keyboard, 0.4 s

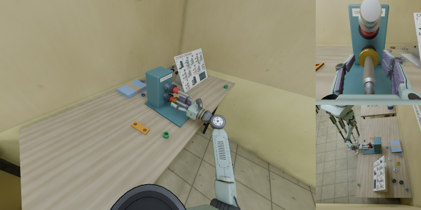R 122 408 518, -72 0 69, 69 0 72, 72. Base. Head -12 40. Camera 505, 0 64 76, 100 0 0

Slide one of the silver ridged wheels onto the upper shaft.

> d17 s17
